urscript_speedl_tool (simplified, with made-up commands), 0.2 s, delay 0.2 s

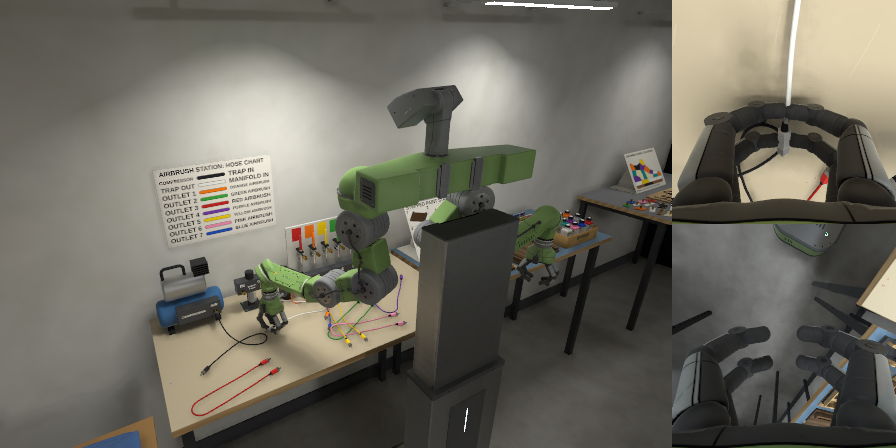R 715 783 1270, 0 100 0, -80 0 60, 25, tips 19 -21 131, 18 21 131, -18 21 131, -18 -21 131. L -263 957 1249, 1 100 0, 81 0 -59, 0, tips 18 6 129, 18 -4 129, -18 -11 128, -18 11 129. Base. Camera 982, -1 39 92, 100 3 0

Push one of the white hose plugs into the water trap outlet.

right: speedl(in_tool([0.000, 0.000, 0.000, 0.00, 0.00, 0.00]), a=5)
right: rq_move(204)
right: set_thumb([0.000, 0.000, 0.000])
right: set_index([0.000, 0.000, 0.000])
right: set_middle([0.000, 0.000, 0.000])
right: set_ring([0.000, 0.000, 0.000])
left: speedl(in_tool([-0.020, -0.010, -0.101, 0.00, 0.00, 0.00]), a=5)
left: rq_move(255)
left: set_thumb([0.000, 0.000, 0.000])
left: set_index([0.000, 0.000, 0.000])
left: set_middle([0.000, 0.000, 0.000])
left: set_ring([0.000, 0.000, 0.000])
set_base([0.000, 0.000, 0.00])
